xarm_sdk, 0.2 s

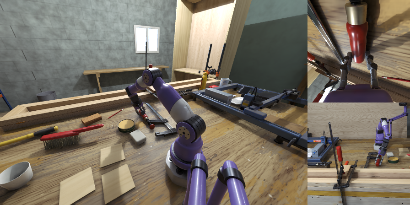R 324 -318 29, -2 -49 -87, 66 65 -38, 33. Camera 28 312 438, 27 -86 -43, -95 -30 0
arm.set_servo_cartesian([324.3, -317.9, 29.0, -156.7, 18.1, 142.1])
arm.set_gripper_position(340)

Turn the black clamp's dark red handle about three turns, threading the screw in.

arm.set_servo_cartesian([326.9, -315.4, 27.0, -139.2, 15.5, 147.6])
arm.set_gripper_position(257)
